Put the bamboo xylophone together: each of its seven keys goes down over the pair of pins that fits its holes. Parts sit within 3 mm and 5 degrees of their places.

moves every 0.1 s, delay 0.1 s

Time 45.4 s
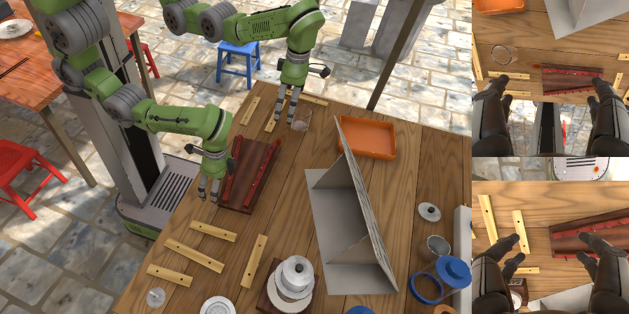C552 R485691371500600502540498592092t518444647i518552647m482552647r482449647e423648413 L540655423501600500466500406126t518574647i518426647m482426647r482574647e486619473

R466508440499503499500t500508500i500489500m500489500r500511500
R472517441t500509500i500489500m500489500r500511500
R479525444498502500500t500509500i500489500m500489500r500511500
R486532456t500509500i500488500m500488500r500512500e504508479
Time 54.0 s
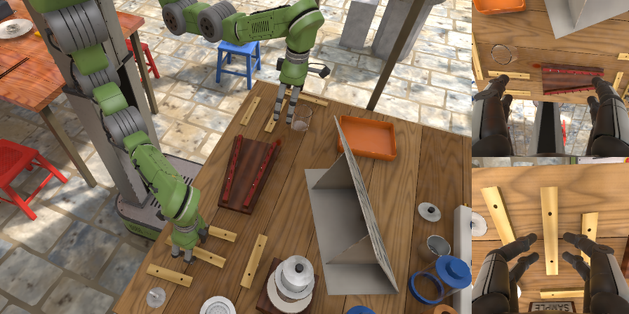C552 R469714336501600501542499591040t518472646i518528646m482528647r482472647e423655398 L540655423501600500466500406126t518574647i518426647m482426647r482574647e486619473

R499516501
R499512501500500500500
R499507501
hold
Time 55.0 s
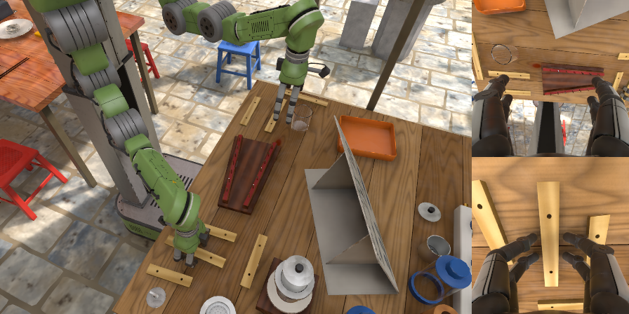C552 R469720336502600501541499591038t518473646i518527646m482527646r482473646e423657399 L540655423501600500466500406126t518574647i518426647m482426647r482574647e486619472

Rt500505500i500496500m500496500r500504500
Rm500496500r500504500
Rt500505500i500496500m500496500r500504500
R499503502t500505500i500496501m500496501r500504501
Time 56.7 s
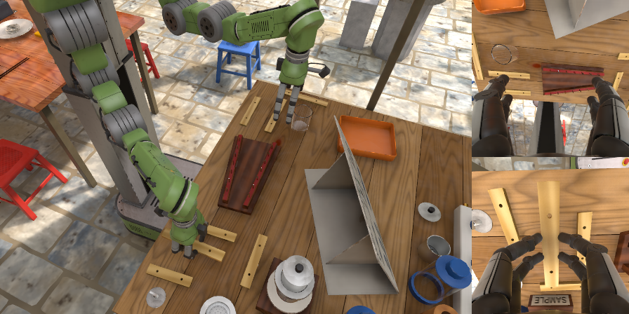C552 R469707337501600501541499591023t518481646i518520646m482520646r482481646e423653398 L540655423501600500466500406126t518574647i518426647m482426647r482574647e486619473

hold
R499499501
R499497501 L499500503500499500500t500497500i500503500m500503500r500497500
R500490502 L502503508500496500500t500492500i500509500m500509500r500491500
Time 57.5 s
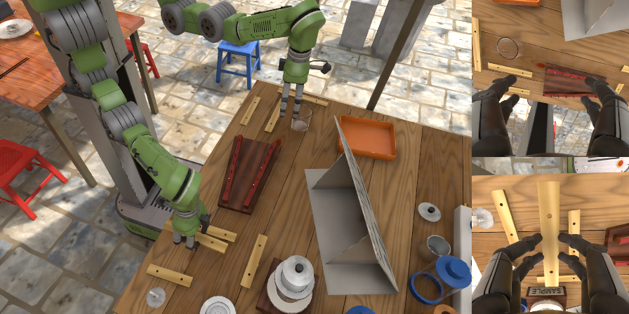C552 R472700342501600501541499591023t518481646i518520646m482520646r482481646e424651400 L543659431501600500486500401106t518561647i518439647m482439647r482561647e486621476

R529493555500498500500 L513518537500465500500t500495500i500511500m500511500r500489500
R529498557500497500500 L512516533500465500500t500495500i500511500m500511500r500489500
R530500557501497500500 L511515531500465500500t500493500i500511500m500511500r500489500
R530500557501497500500 L510514529500465500500t500492500i500511500m500511500r500489500
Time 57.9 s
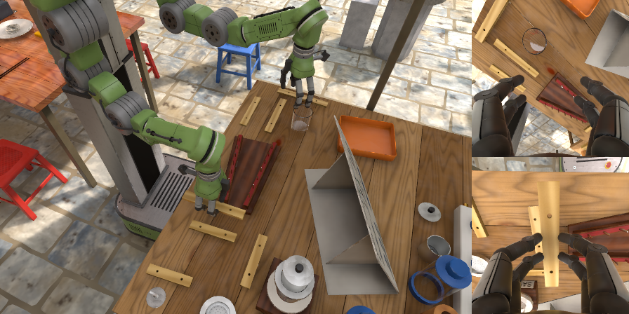C552 R485697365501600500537500593023t518481646i518520646m482520646r482481646e424652409 L549666447501600500537500407087t518555647i518452647m482452647r482548647e487630484

R531499557501497500500 L510514528501465500500t500491500i500512500m500512500r500488500
R531499557 L509514528501464500500t500491500i500512500m500512500r500488500
R531499557501498499500 L509513528500464500500t500491500i500512500m500512500r500488500
R531500556501497499500 L510513528500465500500t500492500i500505500m500505500r500495500
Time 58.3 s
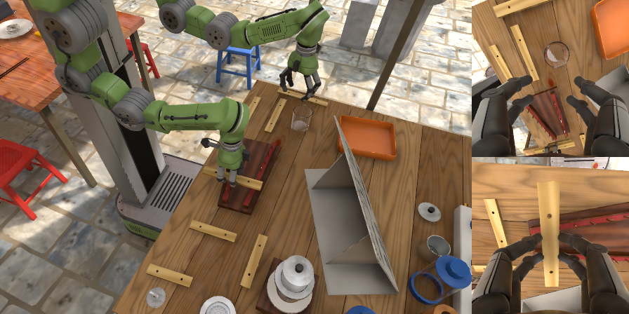C552 R498697389500600500534500594023t518481646i518520646m482520646r482481646e427653414 L553673459500600501579500439062t518544647i518465647m482465647r482535647e488637490

R530502554 L510513527501465500500t500490500i500505500m500505500r500495500
R525506547501499500500 L509513526501465499500t500488500
R520510538501499500500 L509513526500464499500t500494499i500511498m500511498r500489498
R512511524501499499500 L509513526500464500500i500501500m500501500r500499500
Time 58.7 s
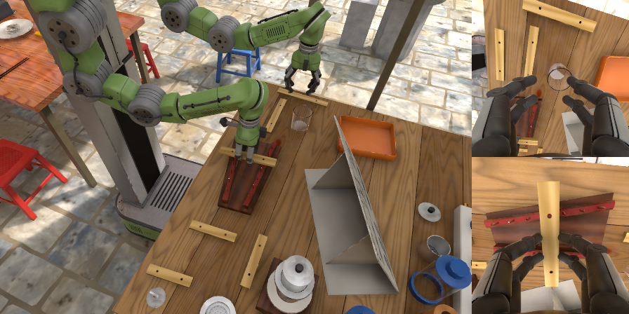C552 R510699410500600500532500595023t518481646i518520646m482520646r482481646e435654419 L557679470500600502599500487044t518531647i518471647m482471647r482529647e490643495

R506510512 L509514527500465500500t500497499i500503499m500503499r500497499
R501506504 L509515528500465500500t500497500i500496500m500496500r500504500
L509516529501465500500i500498500r500502500
L510517530501465500500
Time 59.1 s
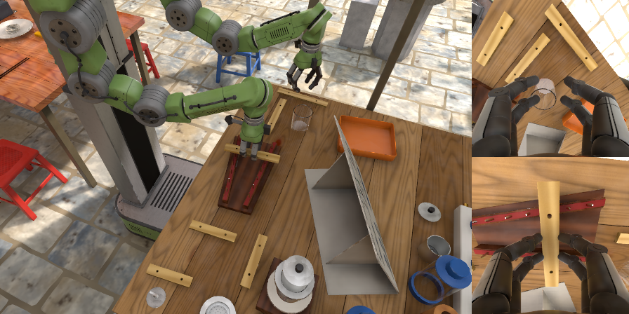C552 R513702414501600501531499595023t518481646i518520646m482520646r482481646e437656421 L561685482499600501592501540038t518528646i518474646m482474646r482526646e492649500

L511520532500465499500
L513526535500466499500
L513530536500469500500
L510531531500476500500
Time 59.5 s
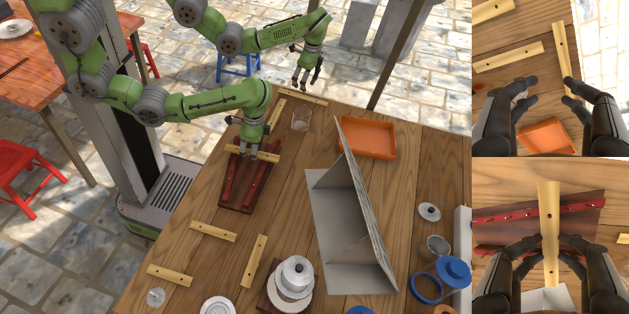C552 R513702414501600501531499595023t518481646i518520646m482520646r482481646e437656421 L566696495498600501561501579039t518528646i518473646m482472646r482527646e495654506

L507530523501483499500
L503523512501491499500
L500515505500496499500
L499507501
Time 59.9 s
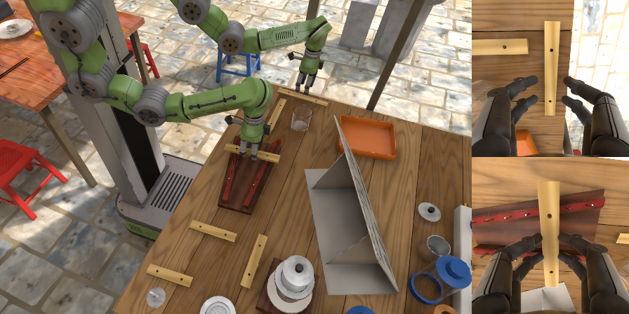C552 R513702415501600501531499595023t518481646i518520646m482520646r482481646e437656421 L570707503498600501543501590039t518528646i518473646m482472646r482527646e495656511

hold
L498499499
hold
hold
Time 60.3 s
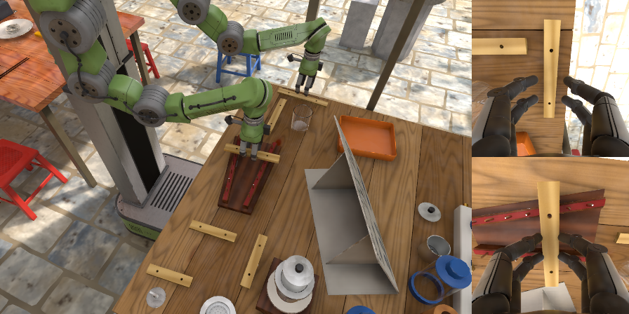C552 R513702414501600501531499595023t518481646i518520646m482520646r482481646e437656421 L569709503498600500542501591039t518528646i518473646m482472646r482527646e495656511

hold
R499500499
R499500498 L498498499
hold
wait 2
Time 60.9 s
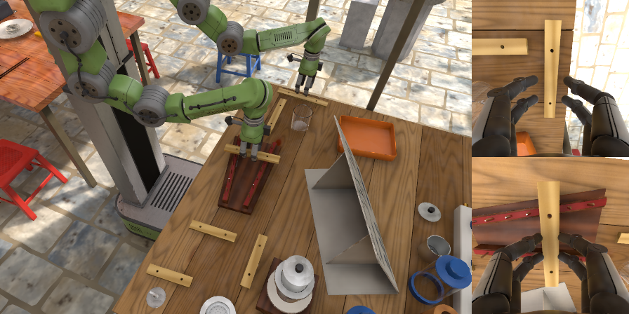C552 R513703414501600501531499595023t518481646i518520646m482520646r482481646e437656421 L569708503498600500542500591039t518528646i518473646m482472646r482527646e495656511

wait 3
R497500500 L499503501
R495501500 L499508502500501500500
R495502500 L498514501
R496503500 L498517501
R498504500 L499518500
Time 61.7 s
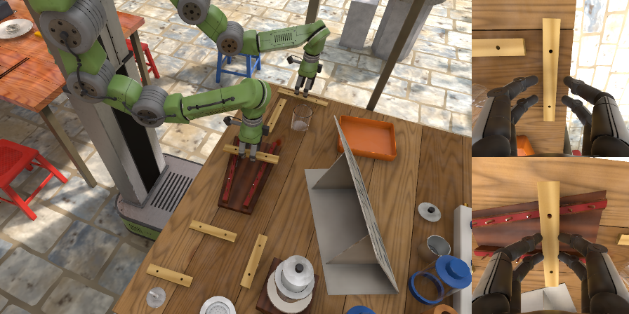C552 R512703414501600501531499595023t518481646i518520646m482520646r482481646e436656421 L569712504498600500543501590039t518528646i518473646m482472646r482527646e494657511

R499504500 L499515500
R499504499 L499511500
R498505499 L499507500
R498505500
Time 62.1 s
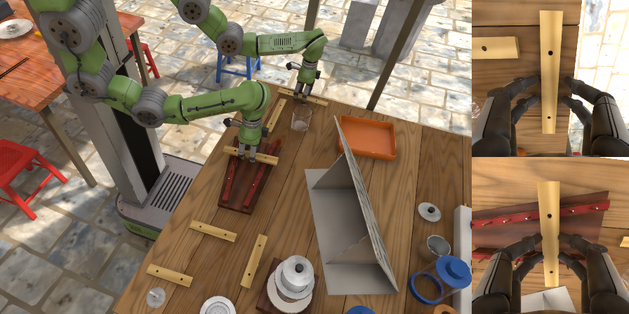C552 R512705414501600501531499595023t518481646i518520646m482520646r482481646e436657421 L569719504498600500543501590039t518528646i518473646m482472646r482527646e494657511

R499504500 Lm500500501
L498503500i500499501r500502501
hold
hold
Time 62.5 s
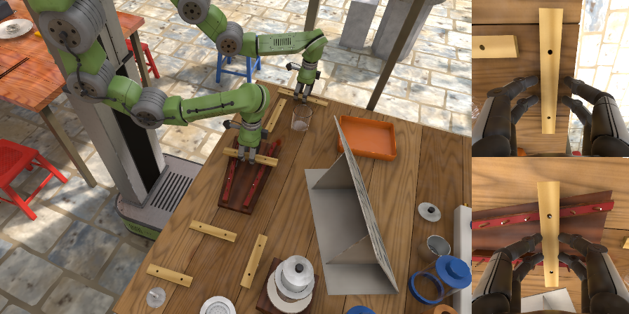C552 R511707414501600501531499595023t518481646i518520646m482520646r482481646e435658421 L569719504498600500543500590039t518528646i518473646m482472646r482527646e494657511

R499503500 L498502500t500496500i500504500m500505500r500496500
R499505500
R499506500 Lt500496500i500505500r500496500
R499505500 Lt500496500i500505500m500505500r500496500
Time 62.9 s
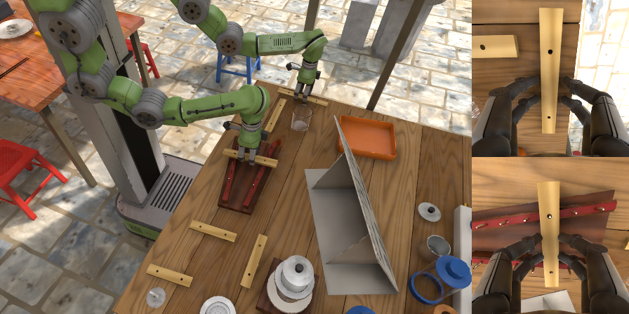C552 R511709414501600501531499595023t518481646i518520646m482520646r482481646e435659421 L570719504498600500543501590033t518524646i518475646m482475646r482525646e494657511

R499503500 Lt500496500m500505500r500496500
R499502500 Lt500496500i500505500r500496500
Lt500496500m500505500r500496500
Lt500501500i500505500m500505500r500496500
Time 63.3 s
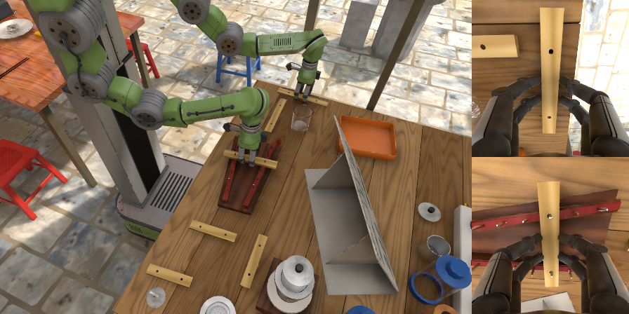C552 R511710414501600501531499595023t518481646i518520646m482520646r482481646e435659421 L569719503498600500543501590026t518520646i518478647m482478647r482521646e494657511

Li500499500m500501500r500496500
L498502501t500498499i500504499m500504499r500498499
L498501501t500493498i500509497m500509497r500492497
L497498501t500489497i500515495m500515495r500487495
L498491501t500489497i500515495m500516495r500486495
L499482500r500486495
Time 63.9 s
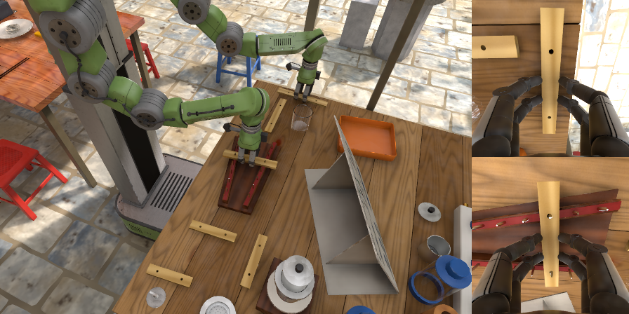C552 R512710414501600501531499595023t518481646i518520646m482520646r482481646e435659421 L569719504498600500543501590024t518519646i518480646m482480646r482520646e494657511

L499474500m500514495
L498471499
L499474500
L499482500
